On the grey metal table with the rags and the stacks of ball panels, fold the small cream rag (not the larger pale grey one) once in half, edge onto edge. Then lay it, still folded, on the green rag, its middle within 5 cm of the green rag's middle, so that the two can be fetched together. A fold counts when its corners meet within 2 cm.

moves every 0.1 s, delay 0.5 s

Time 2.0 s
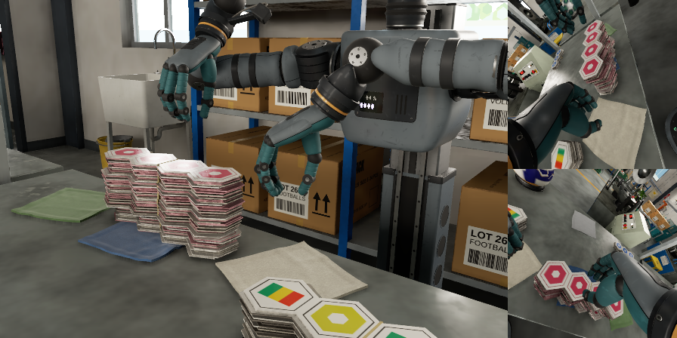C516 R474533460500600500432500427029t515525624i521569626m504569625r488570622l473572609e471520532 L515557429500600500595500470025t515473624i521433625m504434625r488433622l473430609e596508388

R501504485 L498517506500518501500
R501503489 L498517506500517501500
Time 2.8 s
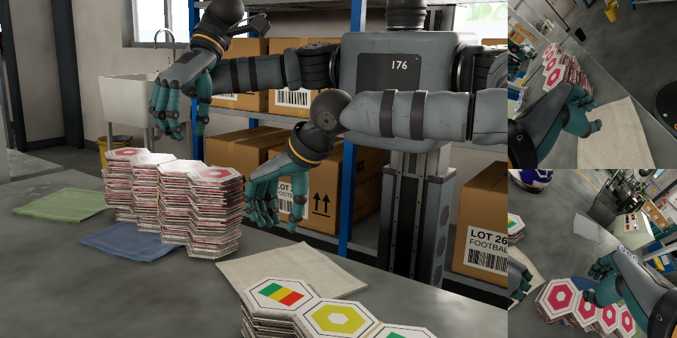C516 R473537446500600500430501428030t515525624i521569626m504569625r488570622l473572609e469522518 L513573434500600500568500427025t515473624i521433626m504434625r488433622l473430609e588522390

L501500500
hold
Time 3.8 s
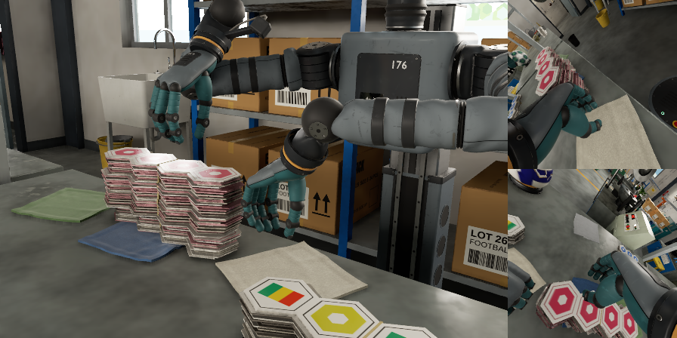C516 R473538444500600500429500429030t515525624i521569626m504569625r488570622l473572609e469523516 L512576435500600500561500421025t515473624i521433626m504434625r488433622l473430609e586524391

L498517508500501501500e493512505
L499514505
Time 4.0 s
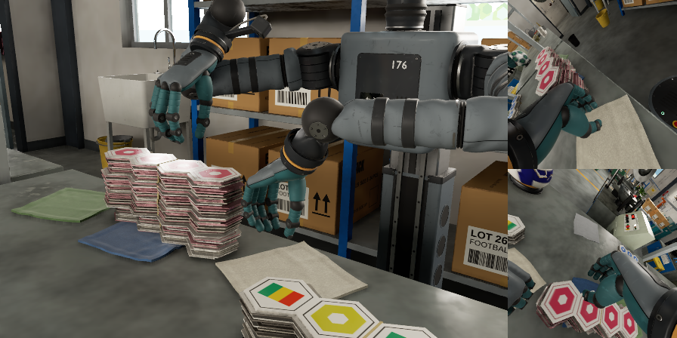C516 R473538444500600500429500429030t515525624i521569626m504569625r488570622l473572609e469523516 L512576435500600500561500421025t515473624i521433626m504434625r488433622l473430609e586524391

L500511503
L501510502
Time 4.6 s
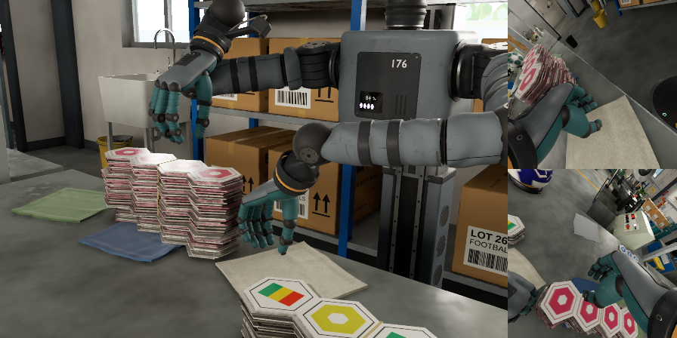C516 R473538444500600500429501429030t515525624i521569626m504569625r488570622l473572609e469522516 L510586439500600500559501419025t515473624i521433626m504434625r488433622l473430609e582528393

hold
Lt500495500i500505500m500504501r500505500l500505500
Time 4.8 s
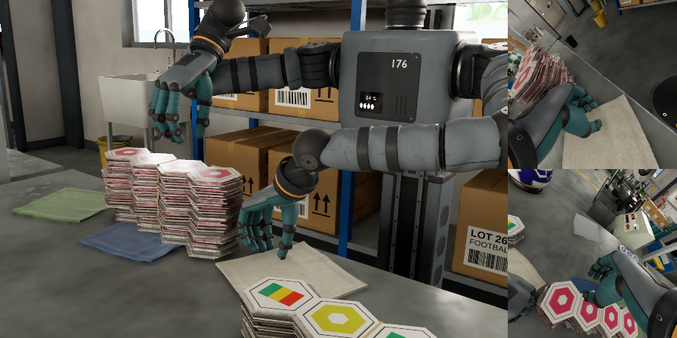C516 R473538444500600500429500429030t515525624i521569626m504569625r488570622l473572609e469522516 L510588439500600500559500419025t515473624i521433625m504434625r488433622l473430609e582529394

hold
Li500505500m500504500r500505500l500505500
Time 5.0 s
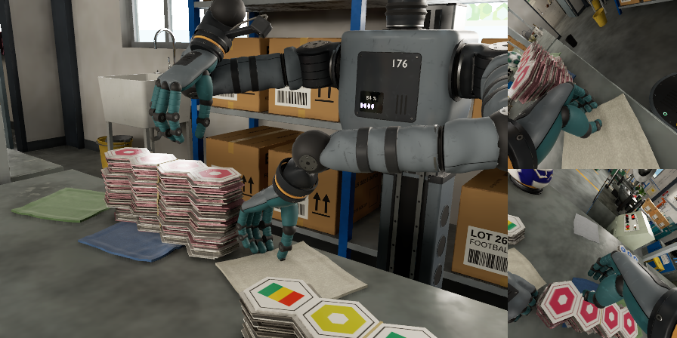C516 R473538444500600500429500429030t515525624i521569626m504569625r488570622l473572609e469522516 L510588439499600499559500419024t515473624i521434625m504434625r488433622l473430609e582530394

Lt500495500i500506500m500505500r500505500l500505500
Li500505500m500505500r500505500l500505500
Lt500495500i500506500r500505500l500505500
Lt500495500i500506500m500504500r500505500l500505500
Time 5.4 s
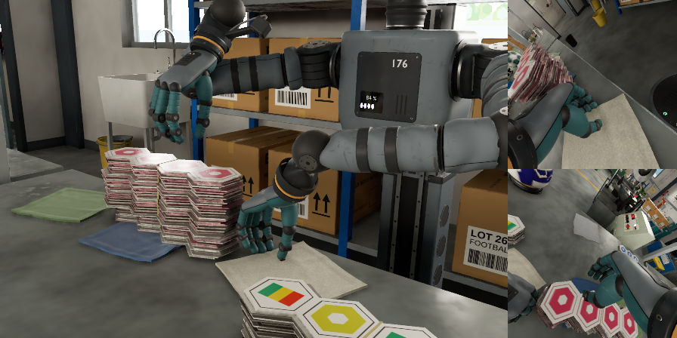C516 R473538444500600500429500429030t515525624i521569626m504569625r488570622l473572609e469522516 L510588439499600499559500419023t515472624i521434626m504434625r488434622l473431609e582530394

Lt500495500i500506500m500504500r500505500l500505500
Lt500495499i500506499m500504500r500505500l500506500
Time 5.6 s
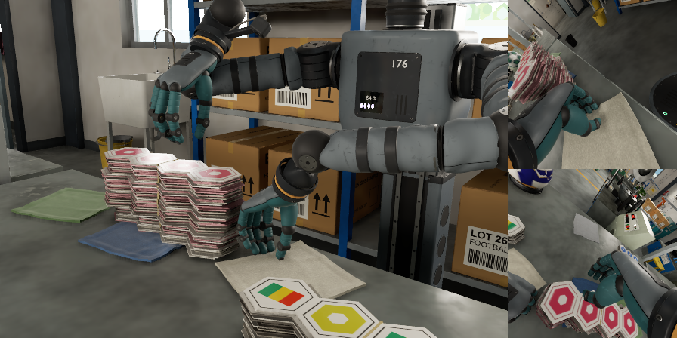C516 R473538444500600500429500429030t515525624i521569626m504569625r488570622l473572609e469523516 L510588439499600499559500419016t515469624i521438625m504438625r488438622l472435609e582530394

Lt500493499i500507498m500504500r500506500l500506500
Lt500498499i500507498m500505500r500506500l500506500
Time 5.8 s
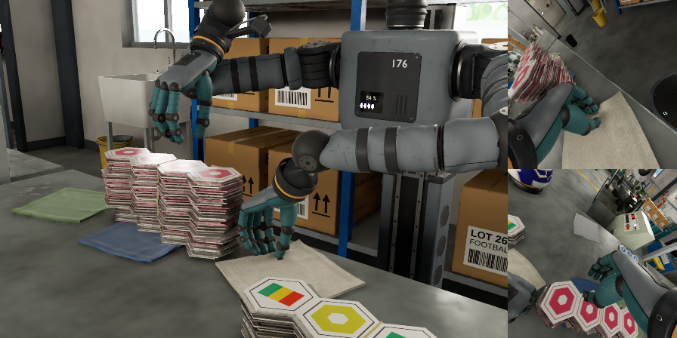C516 R473538444500600500429500429030t515525624i521569626m504569625r488570622l473572609e469522516 L510588439499600499559500419011t515467625i521442626m504441625r488441622l472438609e582530394

Li500503499m500505500
Lm500505500
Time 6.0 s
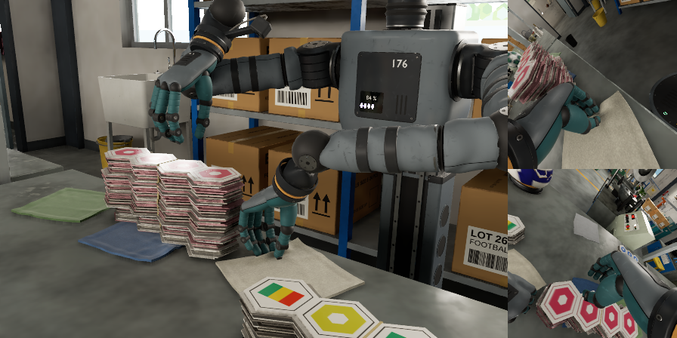C516 R473538444500600500429500429030t515525624i521569626m504569625r488570622l473572609e469522516 L510588439499600499559500419006t515465625i521445626m504443625r488443622l472441609e582530394

Lt501489497i499505498m500501499
Lt503474491i498513495m500504497
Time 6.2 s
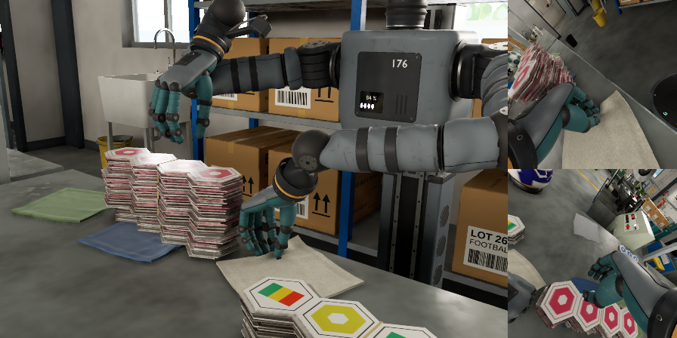C516 R473538444500600500429500429030t515525624i521569626m504569625r488570622l473572609e469522516 L510588439499600499559500419003t515464625i521447626m504446625r487447622l472445609e582530394

Lt505462482i498520491m501508495
L504500496501500500500t506459478i498523489m501510494
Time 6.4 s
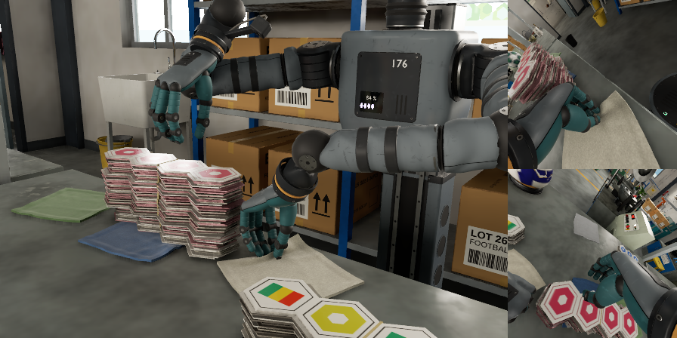C516 R473538444500600500429500429030t515525624i521569626m504569625r488570622l473572609e469522516 L510588439499600499559500419002t515464625i522448626m504448625r487450622l472448610e582530394

L507495491502500501500
L510489486503500501500
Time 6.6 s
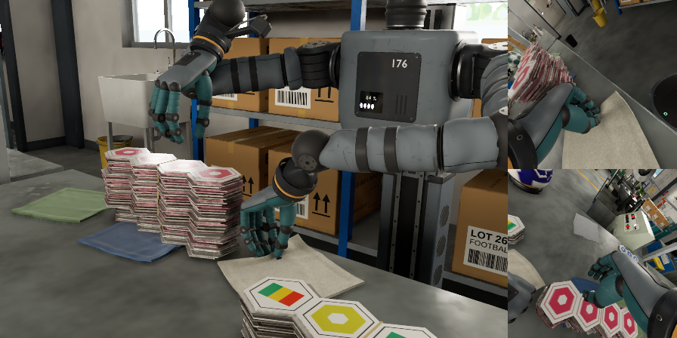C516 R473538444500600500429500429030t515525624i521569626m504569625r488570622l473572609e469522516 L509588440499600500559500419002t515465625i522448626m504450626r487452622l472450609e582530394

L511485484503500502500
L511484483503500503500m500511494
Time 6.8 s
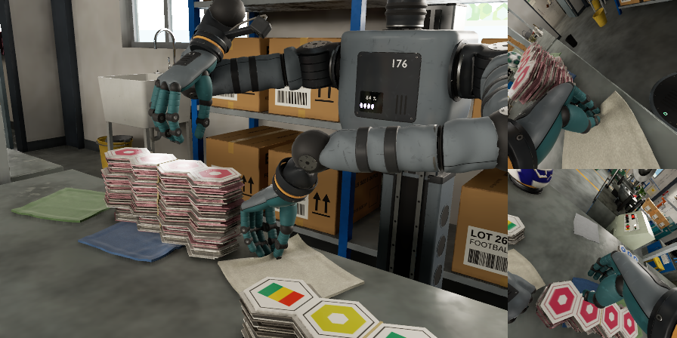C516 R473538444500600500429500429030t515525624i521569626m504569625r488570622l473572609e469522516 L510588439499600499559500419000t514464625i521448626m504449625r487452622l472451609e582530394

L511485482503500502500
L512487481503500502500
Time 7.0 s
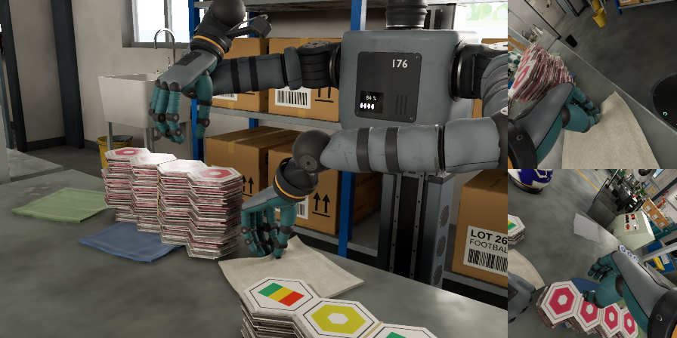C516 R473538444500600500429500429030t515525624i521569626m504569625r488570622l473572609e469522516 L510588439499600500559500419000t514463625i520448626m505449625r487452622l472451609e582530394

L512489481503500502500i498524488
L512491480503500502500
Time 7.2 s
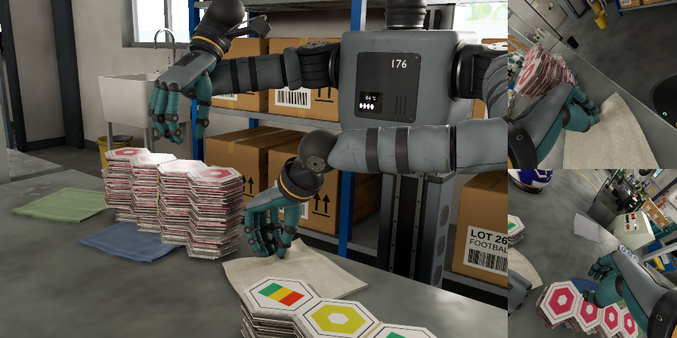C516 R473538444500600500429501429030t515525624i521569626m504569625r488570622l473572609e469523516 L512586436499600502559503419000t514462625i520448626m505449625r487453622l472451609e586530392

L512495479503500502500e513499498
L512500480503500502500
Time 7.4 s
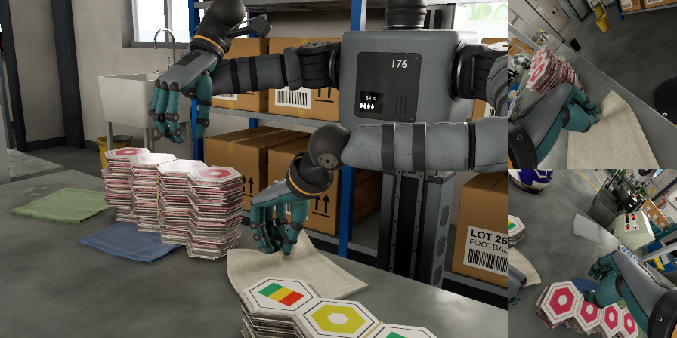C516 R473538444500600500429500429030t515525624i521569626m504569625r488570622l473572609e469522516 L514582432496600504559506419000t514462625i520448626m504449625r487453622l472451609e590529391

L511504482
L510509484501500501500
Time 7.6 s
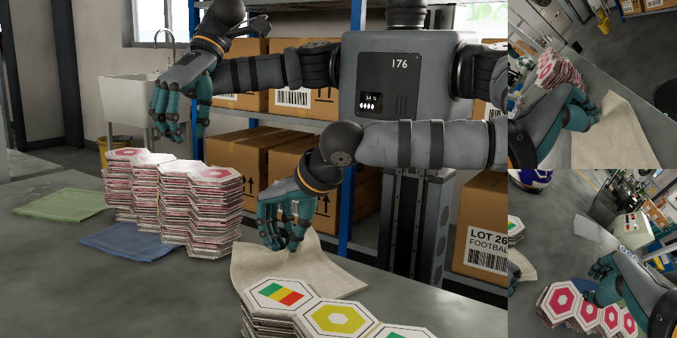C516 R473538444500600500429500429030t515525624i521569626m504569625r488570622l473572609e469522516 L515580429495600506559508419000t514462624i520448626m502450625r487453622l472451609e594529390

L509512486501500501500
L508513488
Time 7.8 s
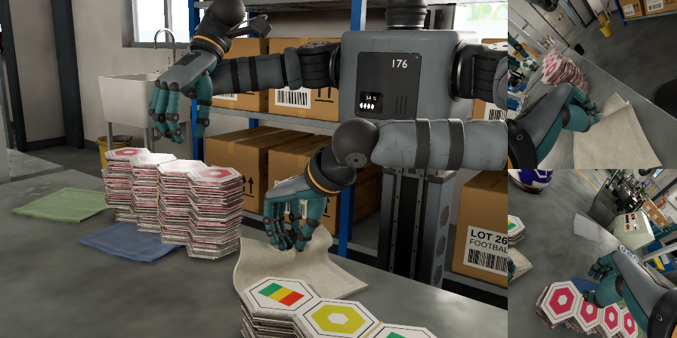C516 R473538444500600500429500429030t515525624i521569626m504569625r488570622l473572609e469522516 L518578425493599509559511420000t514462624i521448626m502450625r487453622l472451609e598529389

L507511488501500501500
L505508492
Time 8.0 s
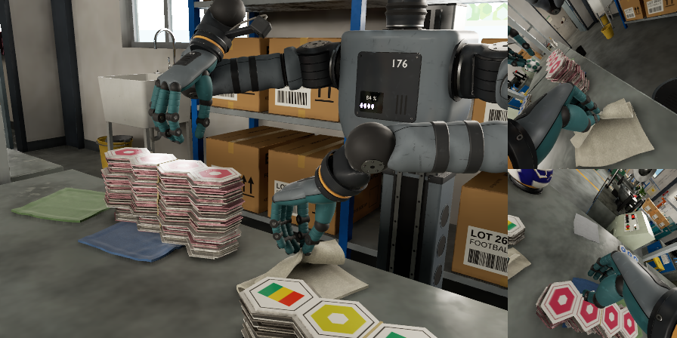C516 R473538444500600500429500429030t515525624i521569626m504569625r488570622l473572609e469522516 L521577419491599512558514420000t515462624i522448626m502450625r487453622l472451609e602529389

L503504497
hold
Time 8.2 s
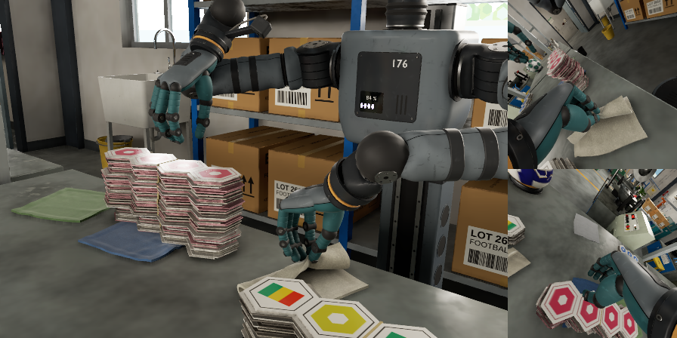C516 R473538444500600500429500429030t515525624i521569626m504569625r488570622l473572609e469522516 L523579415490599512558516420000t515462624i522448626m502450625r487453622l472451609e604530389

hold
hold
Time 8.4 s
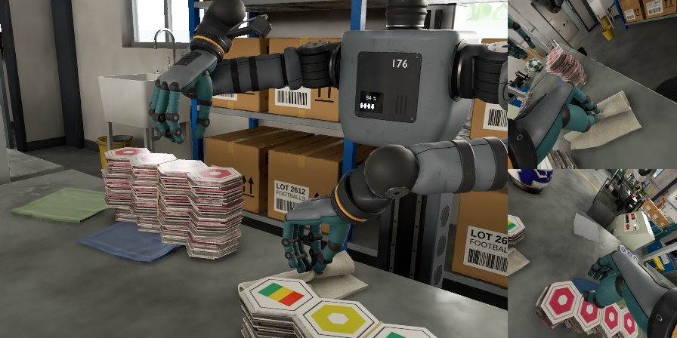C516 R473538444500600500429500429030t515525624i521569626m504569625r488570622l473572609e469522516 L524582412490599513558516420000t515462624i522448626m502450625r487453622l472451609e605531389

hold
L501499501
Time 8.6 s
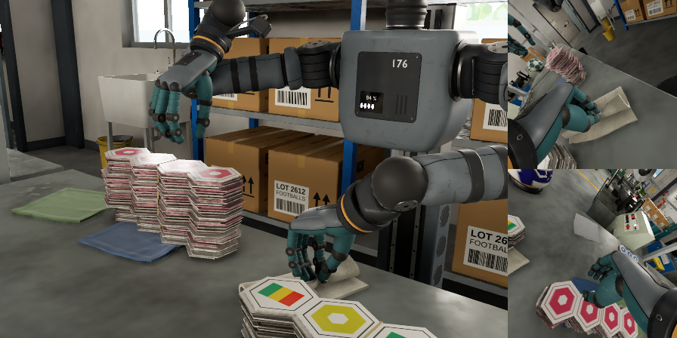C516 R473538444500600500429500429030t515525624i521569626m504569625r488570622l473572609e469522516 L525584410489598514558518420000t515462624i522448626m502450625r487453622l472451609e606533390

hold
L502499501
hold
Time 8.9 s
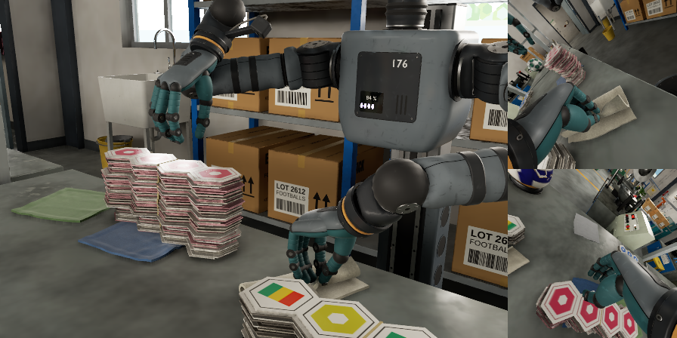C516 R473538444500600500429500429030t515525624i521569626m504569625r488570622l473572609e469522516 L526584410489598514558517420000t515462624i522448626m502450625r487453622l472451609e606533390

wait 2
Lt505465482i497521490m502507496r500499500l500499500
Lt502482492i499507496m502499498r499492500l499492501
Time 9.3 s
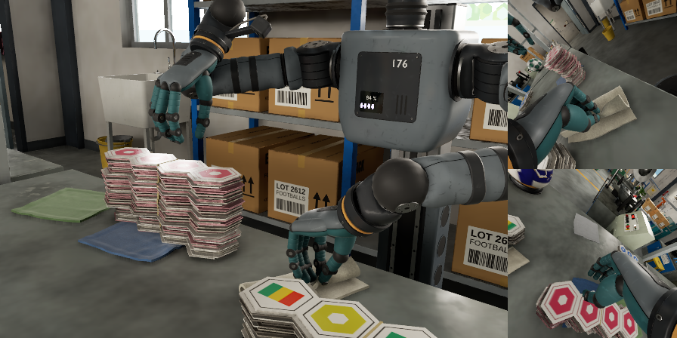C516 R473538444500600500429500429030t515525624i521569626m504569625r488570622l473572609e469522516 L526584410489598514558517420000t515462624i522448626m502450625r487453622l472451609e606533390

Lt501503499i499492499m501489500r500485500l499486500
Lt500511500i499490499m501486500r500484500l500484500
Lt500513501i499486499m501486501
Lt500511501i500490500m501492501r500494500l501494500
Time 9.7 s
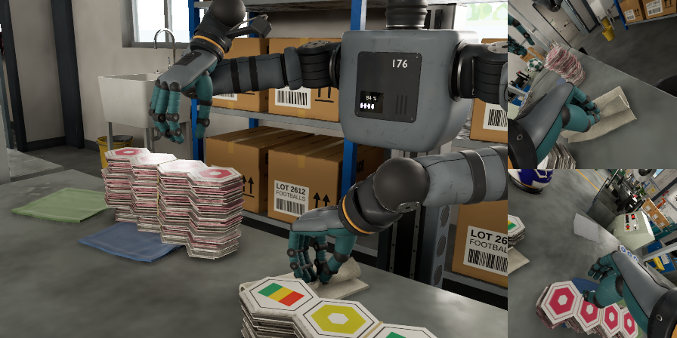C516 R473538444500600500429500429030t515525624i521569626m504569625r488570622l473572609e469522516 L526584410489598514558517420000t515462624i522448626m502450625r487453622l472451609e607533390

Lt500504500i500496500m500498500
Lt500501500
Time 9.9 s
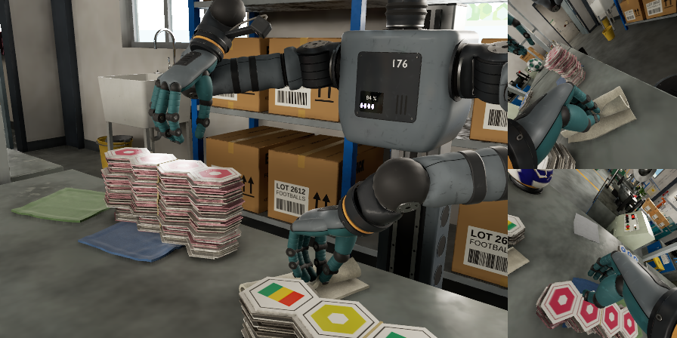C516 R473538444500600500429500429030t515525624i521569626m504569625r488570622l473572609e469522516 L526584410489598514558517420000t515461624i522446626m503448625r487448622l471446610e607533390

L504500502t500499500m500501500
L510501505
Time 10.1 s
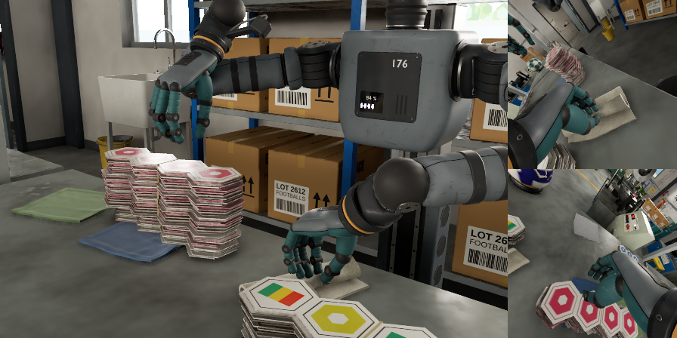C516 R473538444500600500429500429030t515525624i521569626m504569625r488570622l473572609e469522516 L526584410489598514558517420013t515467624i521440625m503438625r487438622l471436610e607533390

L516502506
L518501505
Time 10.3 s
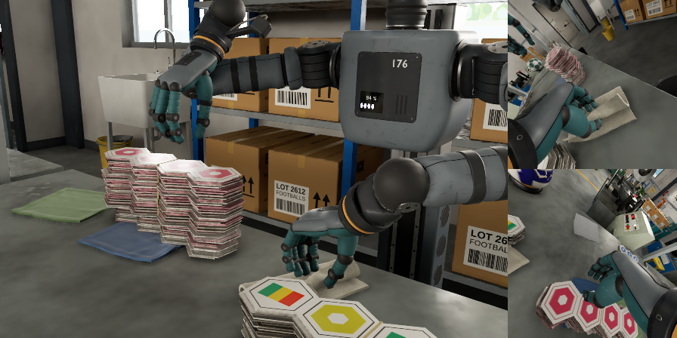C516 R473538444500600500429500429030t515525624i521569626m504569625r488570622l473572609e469522516 L526584410489598514558517420025t515473624i521433625m504433625r487434622l472433610e607533390

L518500502
L519500500
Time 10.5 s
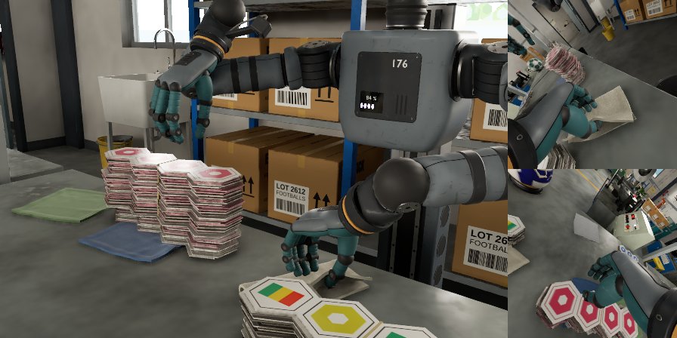C516 R473538444500600500429500429030t515525624i521569626m504569625r488570622l473572609e469522516 L526584410489598514558517420025t515473624i521434625m504434625r487434622l472432610e607533390

L520499497e514493500
L519496492e513492500
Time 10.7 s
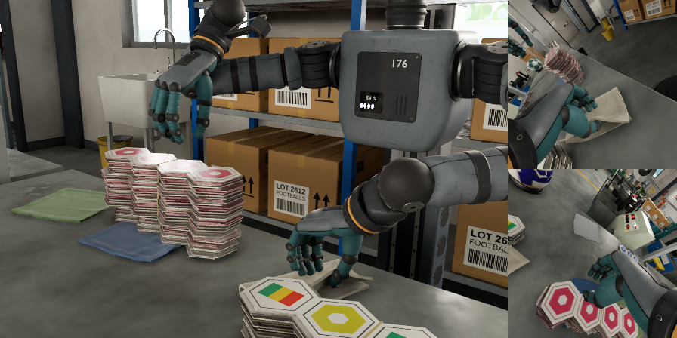C516 R473538444500600500429501429030t515525624i521569626m504569625r488570622l473572609e469522516 L528584411490598514558517420024t515473624i521434625m504434625r487434622l472432610e609533390

L517491488
L514485487
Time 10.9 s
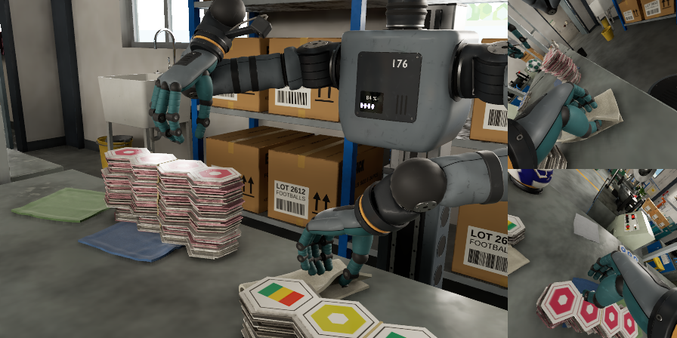C516 R474538444500600500429500429030t515525624i521569626m504569625r488570622l473572609e469522516 L531585412489598514558517420024t515473624i521434625m504434625r487434622l472432610e612533390

R506500499499500501500 L511479486
R516501494499502501500e499496489 L510475486
